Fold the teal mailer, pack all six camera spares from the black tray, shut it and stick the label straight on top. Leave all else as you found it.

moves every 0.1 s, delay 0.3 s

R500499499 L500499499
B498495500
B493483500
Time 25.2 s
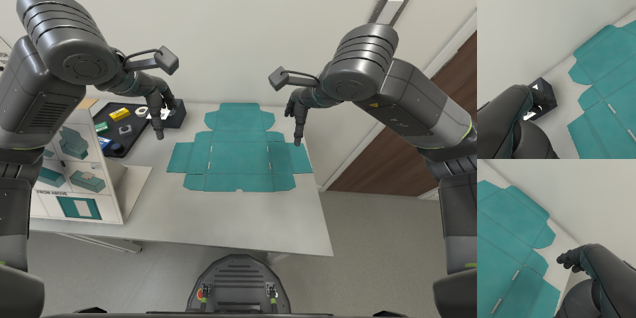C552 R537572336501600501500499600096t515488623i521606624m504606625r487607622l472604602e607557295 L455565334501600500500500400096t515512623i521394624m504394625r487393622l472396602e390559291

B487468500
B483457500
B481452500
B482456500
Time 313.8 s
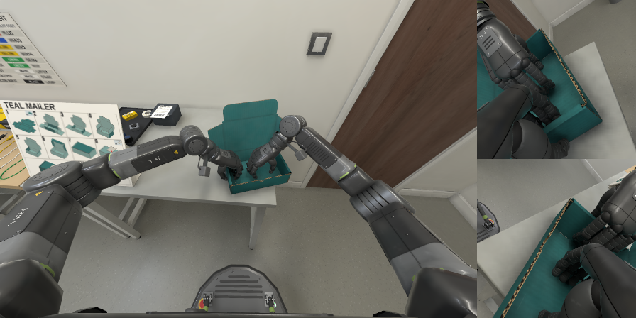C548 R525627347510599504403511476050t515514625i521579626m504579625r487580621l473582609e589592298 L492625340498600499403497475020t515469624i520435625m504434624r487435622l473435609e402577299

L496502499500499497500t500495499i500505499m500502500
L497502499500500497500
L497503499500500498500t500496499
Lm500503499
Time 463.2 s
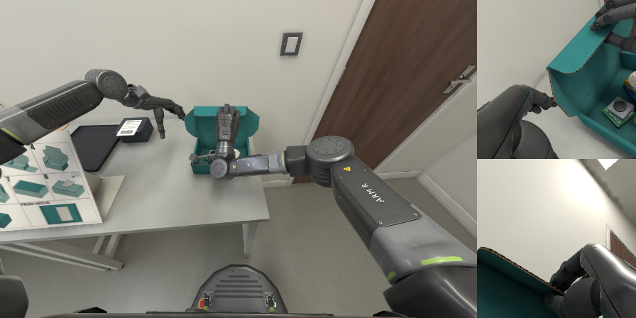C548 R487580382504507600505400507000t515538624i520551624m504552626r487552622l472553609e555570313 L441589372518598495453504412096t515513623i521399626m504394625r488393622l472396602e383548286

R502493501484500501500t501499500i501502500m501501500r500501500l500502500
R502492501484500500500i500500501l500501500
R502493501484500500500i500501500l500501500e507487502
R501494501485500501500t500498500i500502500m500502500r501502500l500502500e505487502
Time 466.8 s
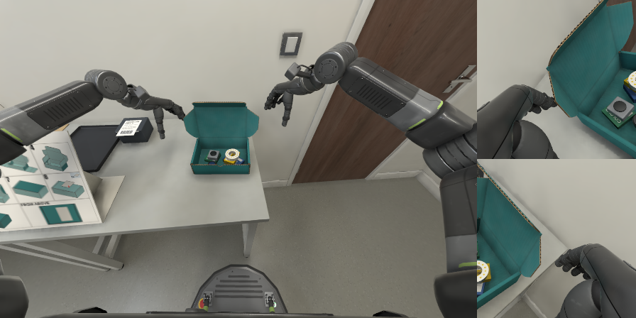C548 R532581374485599495455498589096t515490624i521602626m504604626r487605622l472600605e604551301 L440590372518598495453504412096t515513623i521399626m504394625r488393622l472396602e382549286

R494513496
R495510497
R497505498
hold
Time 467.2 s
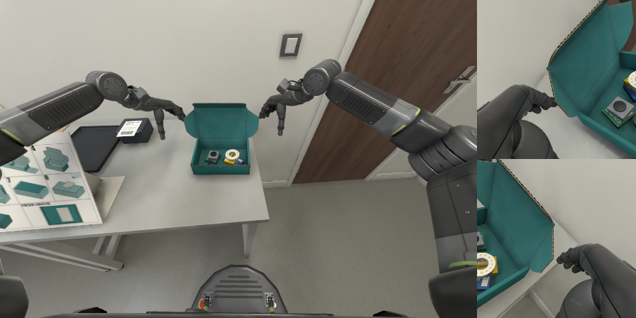C548 R529588374485599493453499588096t516488623i521605624m504606626r487607622l472604602e603554302 L440590372518598495453504412096t515513623i521399626m504394625r488393622l472396602e382549286

hold
hold
hold
hold
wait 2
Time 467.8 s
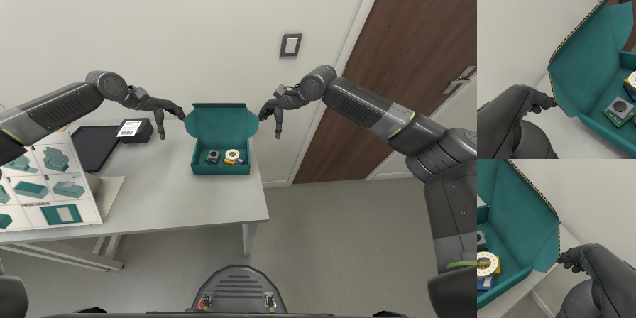C548 R528590373485599493453499588096t516488623i521606624m504606626r487607622l472604602e602556302 L440590372518598495453504412096t515513623i521399626m504394625r488393622l472396602e382549286

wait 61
R500499497 L502498496
R499499496501499501500 L503498492500499500500
R498499495 L504498490
R498499494501499501500 L504499490i500495498
R497499493 L504499492501499500500i500494498
R497500493 L504499493i500493498
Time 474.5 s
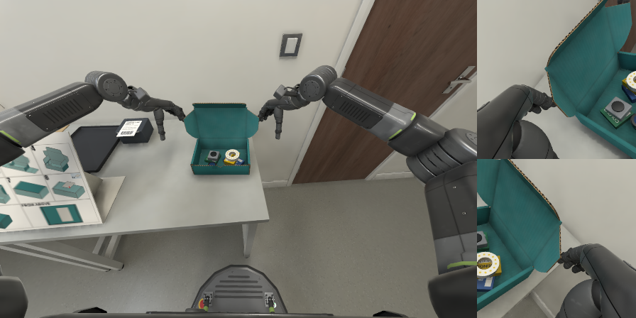C548 R528590372485599494453498588096t516488623i521606624m504606626r487607622l472604602e603556301 L441590370518598495454504411096t515513623i521399626m504394625r488393622l472396602e381549284

R496499492 L505499494500500500500i500494498
R496499492 L505499495i500496498
R496499492 L506499495
R496499493 L506498495
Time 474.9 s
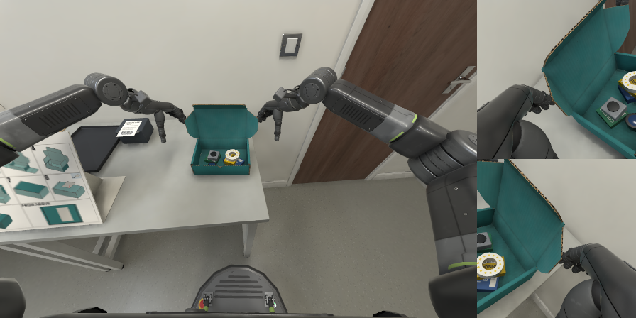C548 R526590370484599494452497588096t516488623i521606624m504606626r487607622l472604602e604556301 L443590367518598495455504411096t515513623i521393624m504394625r488393622l472396602e380549283

R495499493 L506499494i501498499
R495499493i501500500 L506499494
R494499493 L506500495i502496499
R494499493i501498500 L505499496
